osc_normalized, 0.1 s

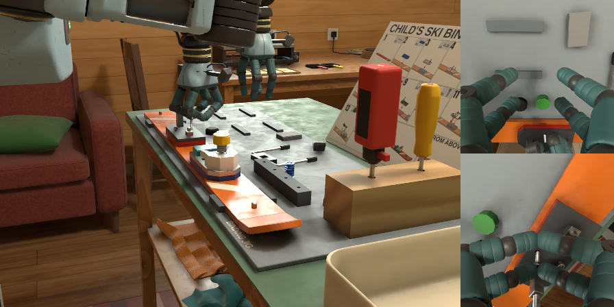R 382 63 876, 0 0 -100, -87 -50 0, 0, tips 18 -5 108, 19 6 108, -19 8 110, -19 -8 110. L 533 99 929, 0 0 -100, 0 -100 0, 39, tips 19 28 131, 19 -28 131, -19 -28 131, -19 28 131. Base. Camera 89 -955 1140, 32 90 -30, 94 -34 0

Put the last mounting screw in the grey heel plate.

[0.000, 0.000, 0.000, 0.000, 0.000, 0.000, 1.00, 0.000, 0.000, 0.000, 0.000, 0.000, 0.000, 0.000, 0.000, 0.000, 0.000, 0.000, 0.000, 0.000, 0.000, 0.000, 0.000, 0.000, 0.000, 0.28, 0.000, 0.000, 0.000, 0.000, 0.000, 0.000, 0.000, 0.000, 0.000, 0.000, 0.000, 0.000, 0.000, 0.000, 0.000]
